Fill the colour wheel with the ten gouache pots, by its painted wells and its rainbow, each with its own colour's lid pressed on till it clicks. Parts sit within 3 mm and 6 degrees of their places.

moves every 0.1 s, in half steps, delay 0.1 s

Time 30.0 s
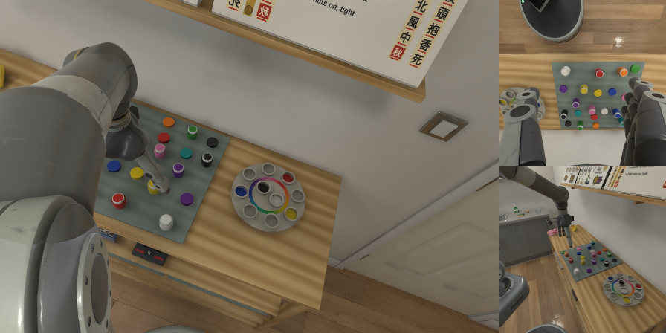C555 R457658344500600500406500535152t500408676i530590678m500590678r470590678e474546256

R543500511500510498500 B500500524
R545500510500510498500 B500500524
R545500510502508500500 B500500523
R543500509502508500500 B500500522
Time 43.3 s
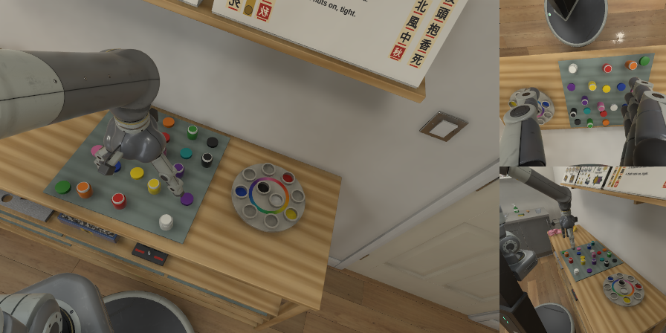C555 R466658345501600500409501542152t500408676i530590678m500590678r470590678e440541262

R467500506500490502500 B500500476
R469500506500490500500 B500500476
R467500506500490500500 B500500476
R465500506500492500500 B500500475
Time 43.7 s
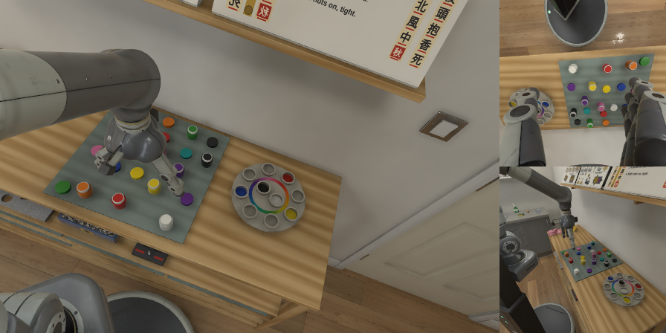C555 R466658345501600500409501541152t500408676i530590678m500590678r470590678e441541262

R467500506500492500500 B500500475
R467498508500490502500 B500500475
R465498508500490502500 B500500476
R465500508500490500500 B500500475
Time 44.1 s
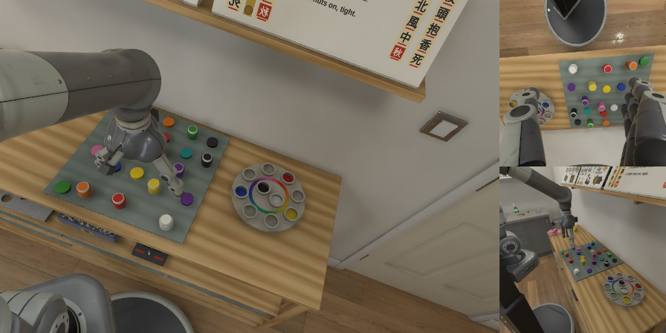C555 R466658345500600500409500542152t500408676i530590678m500590678r470590678e442541262

R465500506500490500500 B500500475
R467500506500490500500 B500500475
R467500506500490500500 B500500475
R465500508500490500500 B500500475
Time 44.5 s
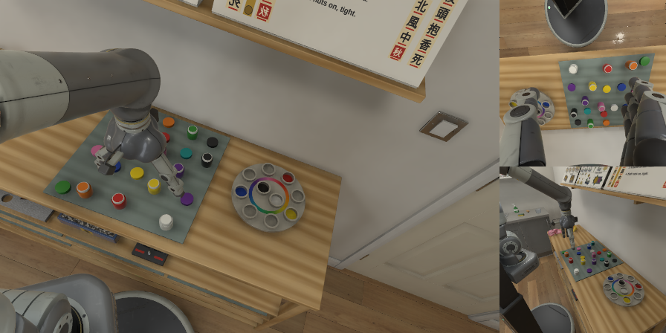C555 R466658344501600500409501542152t500408676i530590678m500590678r470590678e442540261

R465500508500490502500 B500500475
R465500506502490502500 B500500475
R467500506502490500500 B500500476
R465500506500490500500 B500500476
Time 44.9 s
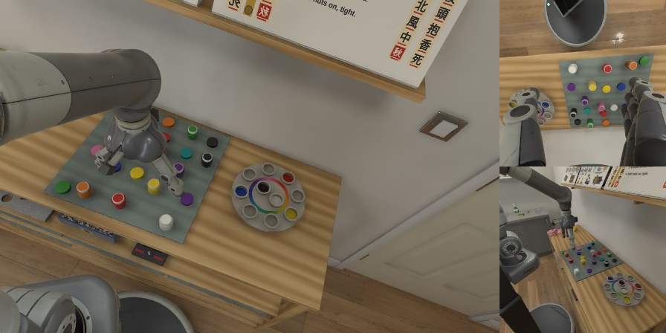C555 R466658344500600500409500542152t500408676i530590678m500590678r470590678e443540261

R465500508500490500500 B500500476
R467500508500490500500 B500500475
R467500506500490502500 B500500476
R467500506500490502500 B500500476
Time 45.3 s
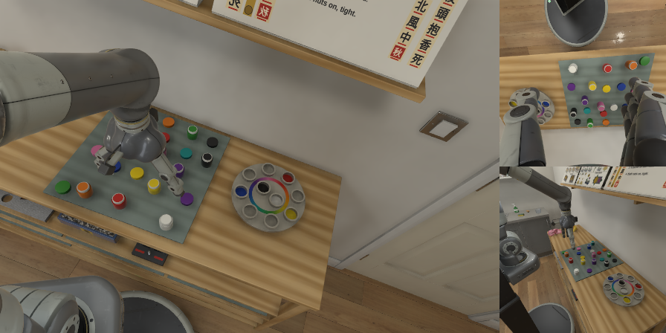C555 R466658345501600500409501542152t500408676i530590678m500590678r470590678e444540261

R467500506500490500500 B500500476
R467500506500492500500 B500500477
R467500506500492500500 B500500477
R467500506500490500500 B500500477
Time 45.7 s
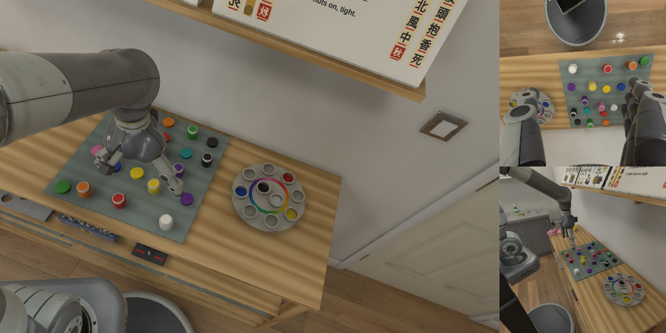C555 R466658345501600500409501542152t500408676i530590678m500590678r470590678e445540261

R467500506500490502500 B500500478
R469500506500490502500 B500500478
R469500506500490500500 B500500478
R469500506500492500500 B500500479
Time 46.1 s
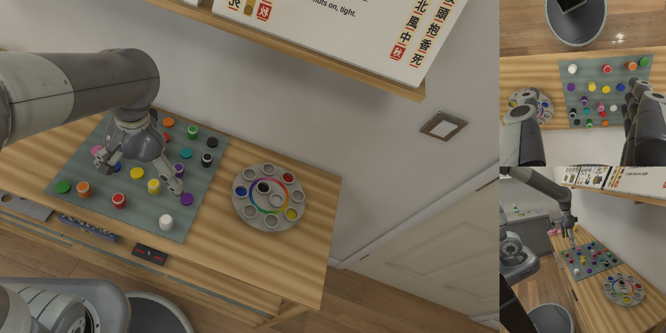C555 R466658345500600500409500541152t500408676i530590678m500590678r470590678e445540261

R469498506500492500500 B500500479
R471498507500492500500 B500500479
R471500507500492502500 B500500480
R471500505502492502500 B500500481
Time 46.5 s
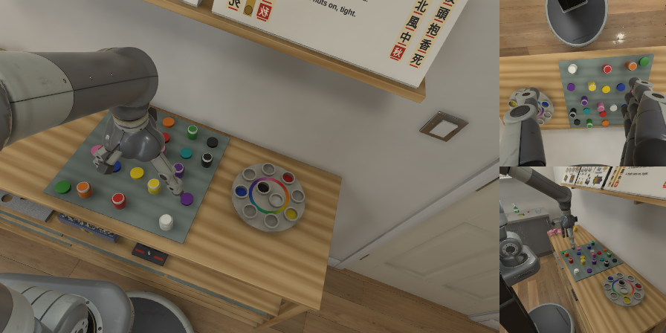C555 R465658345501600500409501541152t500408676i530590678m500590678r470590678e446540261

R471500505502492500500 B500500481
R473500505500492500500 B500500481
R475500505500492500500 B500500482
R475500505500492500500 B500500483
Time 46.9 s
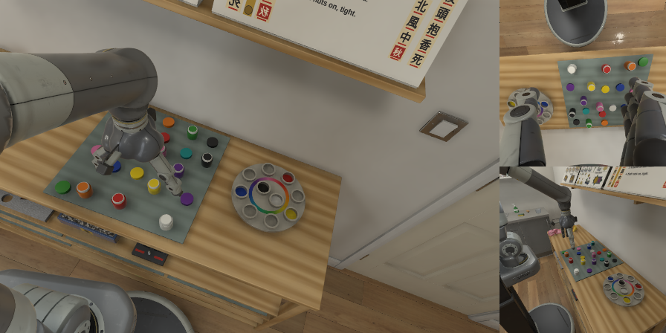C555 R465658345501600500409500541152t500408676i530590678m500590678r470590678e446540260

R475500505500494500500 B500500483
R475500505500494500500 B500500484
R477500505500492502500 B500500485
R477500503500492502500 B500500485
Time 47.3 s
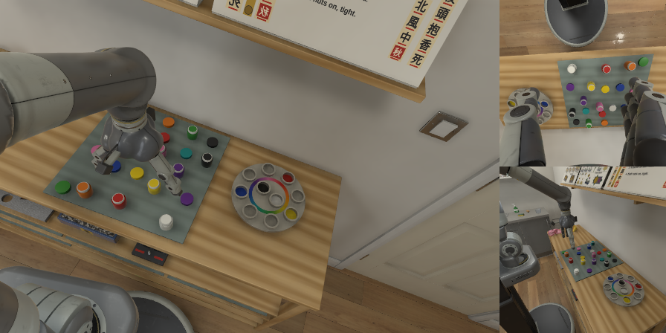C555 R465658345501600500409501541152t500408676i530590678m500590678r470590678e447540260

R477500503500494500500 B500500485
R479500504500494500500 B500500486
R479500504500494500500 B500500487
R481500504500496500500 B500500487
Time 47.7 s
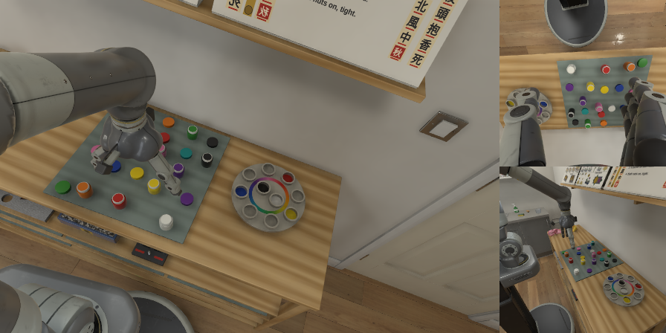C555 R464658345500600500408500540152t500408676i530590678m500590678r470590678e447540260

R483500504500496500500 B500500488
R483500504500494500500 B500500489
R481498504500494500500 B500500490
R484498502500496502500 B500500490
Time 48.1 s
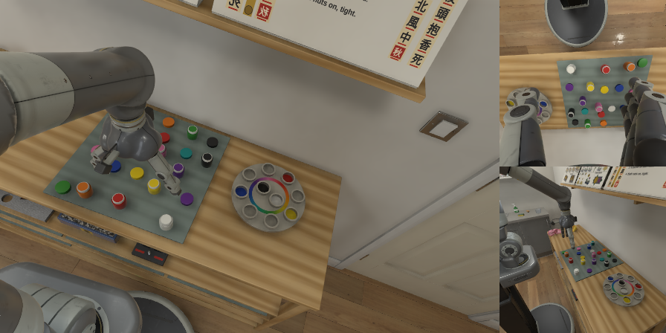C555 R464658345501600500408501540152t500408676i530590678m500590678r470590678e447540260

R486500502500496502500 B500500491
R488502503500496500500 B500500491
R488500503500496500500 B500500492
R488500503500496500500 B500500493
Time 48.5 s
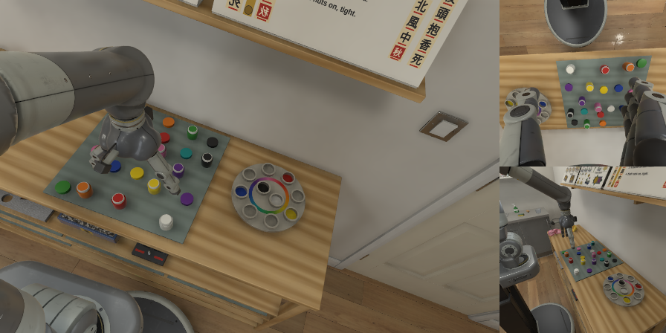C555 R463658345500600500408500539152t500408676i530590678m500590678r470590678e448540260

R490500503 B500500494
R490500501500498500500 B500500495
R492500501500496500500 B500500495
R492500501 B500500496
